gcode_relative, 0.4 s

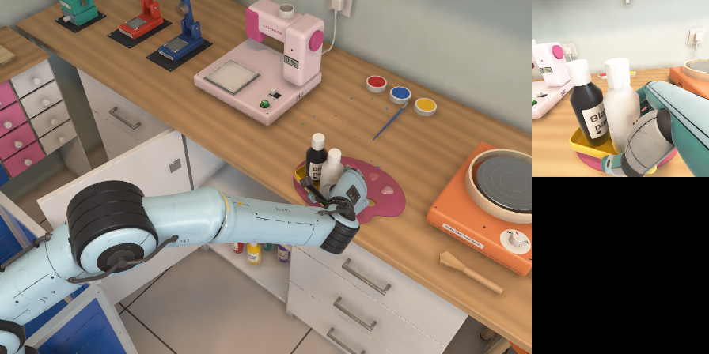R 425 761 432, -63 28 -73, 23 96 16, 65, tips 17 12 148, 25 91 149, 4 98 149, -15 96 145, -33 98 130. Camera 802 67 1365, -41 50 -76, 77 63 0

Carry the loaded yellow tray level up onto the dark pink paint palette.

G91 G1 X20.9 Y49.2 Z-20.8 A0.0 B0.0 C0.0 S50.0
M100 (thumb) 1.3 0.0 0.0
M100 (little) -0.2 -1.5 -0.1
